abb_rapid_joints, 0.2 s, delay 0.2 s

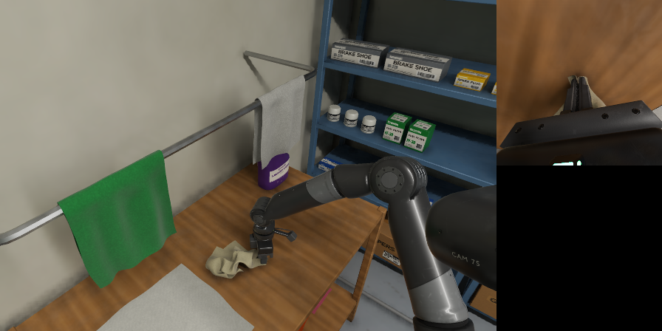R joints -5 42 42 102 -35 49 -28, 518 334 834, 0 1 -100, -100 -1 0, 3. Camera -207 418 1760, 81 -5 -59, -7 -100 -2
MoveAbsJ [-4.9,42.1,41.5,102.2,-35.4,49.2,-27.7], vmax, fine, tool0;
g_MoveTo 2.6;

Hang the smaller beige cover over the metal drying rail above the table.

MoveAbsJ [-3.5,36.5,44.2,102.5,-34.7,52.4,-32.5], vmax, fine, tool0;
g_MoveTo 0.0;
